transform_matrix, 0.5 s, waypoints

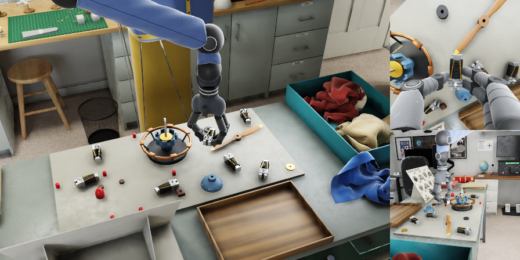R 789 -97 114, 2 -1 -100, 61 79 1, 23, tips 0 -22 176, 15 23 178, -15 24 177. Base. Camera 1807 -509 1014, -74 26 -62, 35 94 -1
matrix: -0.793 0.610 0.019 0.789 0.610 0.793 -0.006 -0.097 -0.019 0.007 -1.000 0.114; gripper: 0.023; thumb: 0.000 -0.022 0.176; index: 0.015 0.023 0.178; middle: -0.015 0.024 0.177
base: 0.000 0.000 0.000

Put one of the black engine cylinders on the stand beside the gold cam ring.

matrix: -0.643 0.765 0.021 0.748 0.765 0.643 -0.022 -0.262 -0.030 0.002 -1.000 0.137; gripper: 0.009; thumb: 0.000 0.000 0.166; index: 0.015 0.004 0.171; middle: -0.015 0.007 0.172
